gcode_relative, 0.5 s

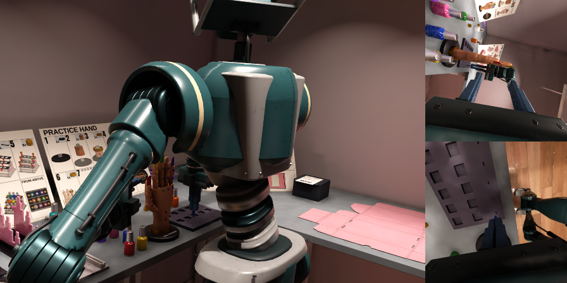R 318 -233 74, 0 0 -100, -100 -2 0, 2. L 290 44 183, 38 -93 0, 0 0 100, 56. Base. Camera -479 772 527, 58 -79 -18, -79 -60 7

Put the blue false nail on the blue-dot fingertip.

T1 G91 G1 X1.6 Y2.0 Z85.5 A0.2 B-0.9 C-0.5 S3.5
